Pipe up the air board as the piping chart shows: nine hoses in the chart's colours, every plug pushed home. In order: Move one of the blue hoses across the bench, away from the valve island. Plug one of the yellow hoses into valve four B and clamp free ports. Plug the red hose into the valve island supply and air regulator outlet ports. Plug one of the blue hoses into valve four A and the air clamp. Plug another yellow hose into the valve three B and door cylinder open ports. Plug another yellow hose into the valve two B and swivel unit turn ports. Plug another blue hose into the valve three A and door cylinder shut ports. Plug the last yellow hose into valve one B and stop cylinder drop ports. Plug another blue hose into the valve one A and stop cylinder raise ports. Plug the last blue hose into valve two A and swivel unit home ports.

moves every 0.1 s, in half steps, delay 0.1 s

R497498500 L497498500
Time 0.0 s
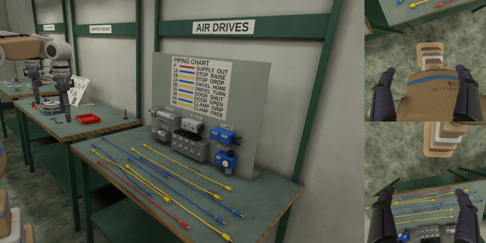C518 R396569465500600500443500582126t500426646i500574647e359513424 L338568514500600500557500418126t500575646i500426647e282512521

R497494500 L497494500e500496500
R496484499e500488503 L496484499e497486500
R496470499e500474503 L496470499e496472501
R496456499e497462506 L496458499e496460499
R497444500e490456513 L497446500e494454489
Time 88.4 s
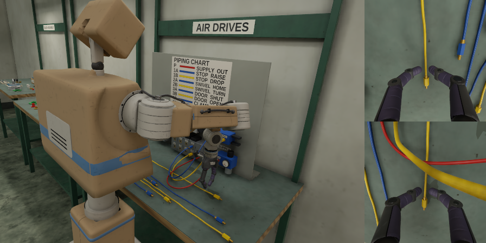C518 R543648477500600500568500574014t500485646i500515647e552553430 L448648566500600500432500427014t500515646i500485647e401554557

hold
R507504490500502500500 L490502504
R516510482 L481510513
R521516476500502500500 L477516517
R521516476500502500500 L477516517500502500500
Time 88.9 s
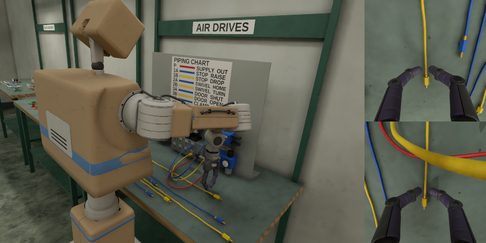C518 R545649475500600500568500573014t500485646i500515647e553553429 L446649567500600500432500427014t500515646i500485647e400555557

R517518480 L481516513
R509516489 L487516507
R504514493 L494514503
R501508496t500505500i500495500 L497508500t500495500i500505500
R499506496 L500504497
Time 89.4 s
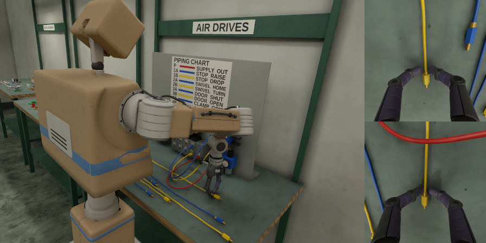C518 R548654472500600500569500572014t500485646i500515647e554556426 L443654570500600500431500427014t500515646i500485647e398557556

R497504497t500505500i500495500 L499502496t500495500i500505500
Rt500505500i500494500 Lt500495500i500505500
Rt500505500i500495500 Lt500495500i500505500
Rt500505500i500494500 L500498497t500495500i500506500
R499500496500502500500t500506499i500493499 Lt500494499i500507499
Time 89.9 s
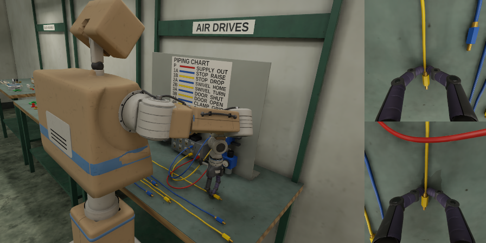C518 R548655472500600500569500572003t500490647i500510647e554557426 L443655570500600500431500427003t500509647i500490647e398558556

Rt500507497i500490496 Lt500493497i500509496
Rt500518491i500475487 Lt500482491i500525487
Rt500527484i500462475 Lt500473484i500538475
Rt500530481i500459471 Lt500470481i500542471
R497492497 L499492496i500541471e506492500
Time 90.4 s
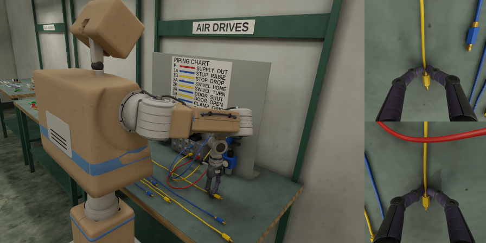C518 R548655472500600500570500572001t500492647i500509647e554557426 L443655570500600500431500427001t500508647i500491648e399558556

R497484497 L497482497e501486501
R500470497 L499468499e500482503
R499462496 L500462497
R500468497 L499470496
hold
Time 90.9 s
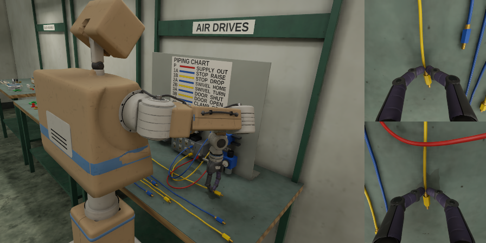C518 R548650472500600500570500572001t500492647i500509647e555554425 L443650570500600500431500427000t500508647i500492647e397554557

hold
L499496499
R499498496500498500500 L497496497
R492496489500496500500 L490494490500502500500
R482492479499494501500 L482492479500506500500
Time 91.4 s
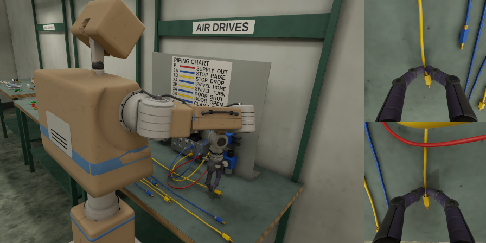C518 R548649472500600500569500572001t500492647i500509647e555553425 L443649570500600500431500427000t500508647i500492647e397554557

R466488463494488503500 L467488460500512500500
R453486449491482506500e507488487 L450484443500516500500
R437482436490478507500e507488490 L436480429500520500500
R430480426489476508500e507492487 L429478421501524501500
R433476431490474507500e504488493 L440472422500526500500
